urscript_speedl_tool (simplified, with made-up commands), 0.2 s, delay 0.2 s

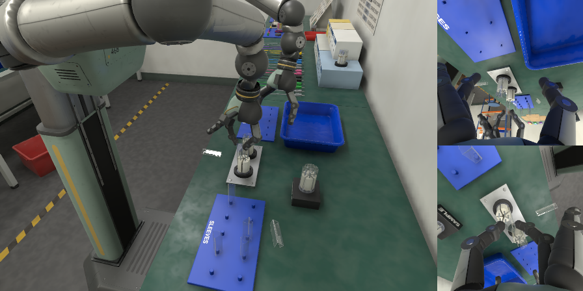R 50 450 645, -9 99 7, -79 -11 60, 15, tips 0 -18 145, 23 95 135, 0 15 146, -23 95 135. L 171 461 819, -22 93 -30, 80 0 -60, 105, tips 0 62 145, 23 -102 129, 0 -61 147, -23 -102 129. Base. Camera 568, -2 58 81, 100 3 0

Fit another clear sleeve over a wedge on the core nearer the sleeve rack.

right: speedl(in_tool([-0.006, -0.005, 0.013, 0.00, 0.00, 0.00]), a=5)
right: rq_move(254)
right: set_thumb([0.000, 0.000, 0.000])
right: set_index([0.000, 0.000, 0.000])
right: set_middle([0.000, 0.000, 0.000])
right: set_ring([0.000, 0.000, 0.000])
left: speedl(in_tool([0.000, 0.000, 0.000, 0.00, 0.00, 0.00]), a=5)
left: rq_move(41)
left: set_thumb([0.000, 0.000, 0.000])
left: set_index([0.000, 0.000, 0.000])
left: set_middle([0.000, 0.000, 0.000])
left: set_ring([0.000, 0.000, 0.000])
set_base([0.000, 0.000, 0.00])
